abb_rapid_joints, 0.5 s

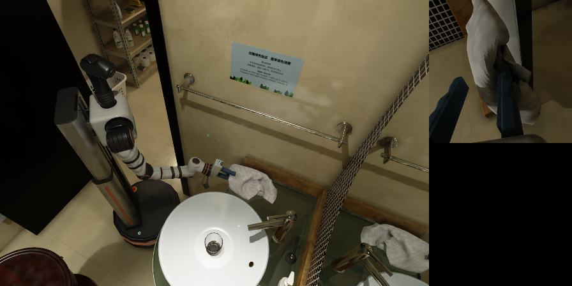R joints 3 0 68 -91 -30 11, 537 -268 33, 82 -50 -29, -24 15 -96, 48. Torso joints 770. Camera 239 -904 1180, 20 60 -77, 95 -31 0
MoveAbsJ [2.8,-0.5,67.8,-90.9,-30.1,10.5], vmax, fine, tool0;
g_MoveTo 47.9;
Set_torso [770.2];

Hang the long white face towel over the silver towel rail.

MoveAbsJ [1.4,-1.2,69.0,-91.9,-30.4,10.9], vmax, fine, tool0;
